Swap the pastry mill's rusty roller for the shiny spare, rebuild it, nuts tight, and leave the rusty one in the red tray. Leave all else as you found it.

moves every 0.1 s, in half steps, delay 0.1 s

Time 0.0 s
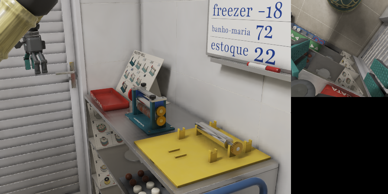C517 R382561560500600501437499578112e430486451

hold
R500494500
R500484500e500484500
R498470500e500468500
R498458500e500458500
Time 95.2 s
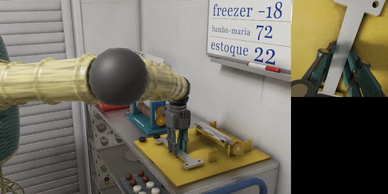C517 R531623491500600500591501542028e489529385

hold
hold
R500500502
R500498502
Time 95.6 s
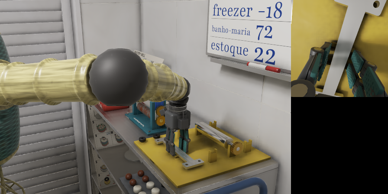C517 R531623491500600500591500542044e489529385

R500482502
R498462502
R496442510500502498500
R492432522500506500500e498482502
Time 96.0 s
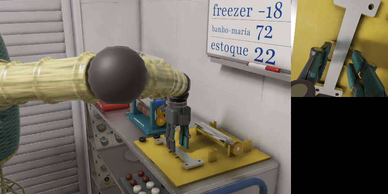C517 R531616492500600500591500541044e488526385

R483432548500518500500
R477440568500530500500
R473444582500534500500
R470442587498536500500
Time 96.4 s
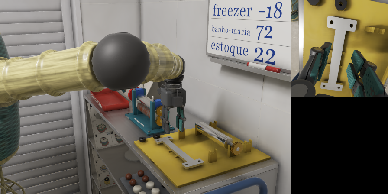C517 R527603503501600500597499526044e490522390

R468442589500536500500
R468444589500536500500
R468444589500538500500e517462574
R470448587500536500500
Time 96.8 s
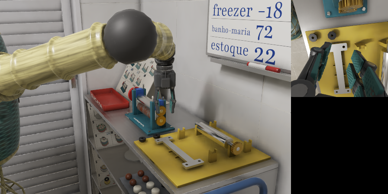C517 R520591522501600499600499499044e494512406

R472458584502534500500
R473470578502530500500
R475478574500530500500
R475484574500532500500
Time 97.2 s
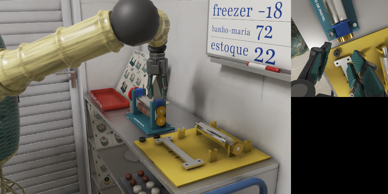C517 R514582542500600499596500470044e497502426

R473490580502534500500
R470496585502536500500
R468500587500536500500
R468502589500536500500
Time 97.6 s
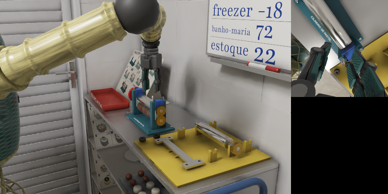C517 R508581557500600500586500449044e497498439

R470502589502536498500e496488586
R470502587502536498500e494492584
R470502587502536500500
R468502589502538500500
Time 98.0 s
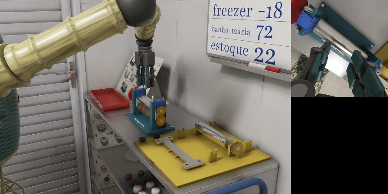C517 R501581579500600500566500425044e495495464

R470502587500536500500
R471504581500534500500
R477506564502526498500
R485508542502518498500
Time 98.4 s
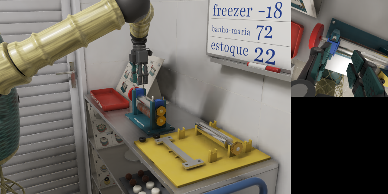C517 R495582597500600499545499411044e491493481

R494504520
hold
hold
hold
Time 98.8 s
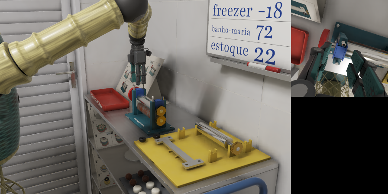C517 R494583599500600500542500409044e490494484

R500512498
R500528498
R500542498
R500548500
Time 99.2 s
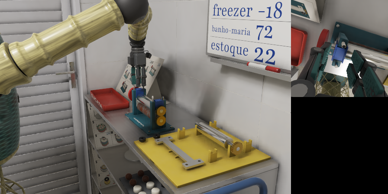C517 R494588599500600500542500409044e491496485

R498540500
R498526500
hold
hold
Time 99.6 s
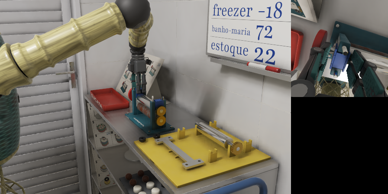C517 R494595599500600500542500409044e492499486

R500500500500500500474
hold
hold
hold
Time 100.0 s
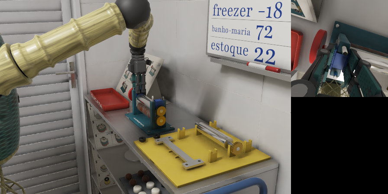C517 R494595599500600500542500409028e492499486

hold
hold
R500480500
R500460500
R498434500
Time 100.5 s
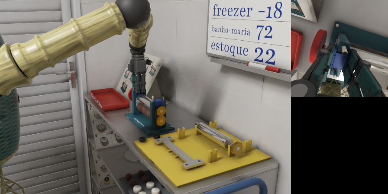C517 R494592599500600500542500409028e492497485

R498420500
R500428500
R500450502
R500474502
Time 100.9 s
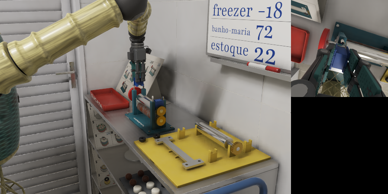C517 R494577599500600500542500409028e489491483

hold
hold
hold
R502496484
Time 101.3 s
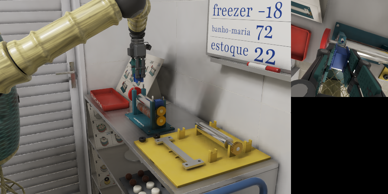C517 R494575599500600500542500409028e489490483

R507494462
R511494432
R516494408
R518496398e514498398
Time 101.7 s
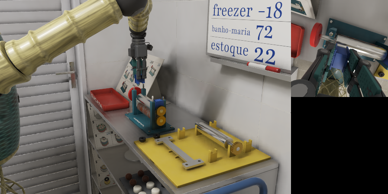C517 R497574585501600500542500409028e491488469

R518496394e512502396
R518496394
R518496394
R518498394
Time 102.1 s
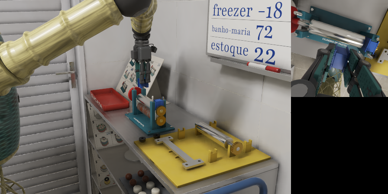C517 R501574562500600501542500409028e493488446

R518500396
R520510396
R518516398
R518526398e492532404
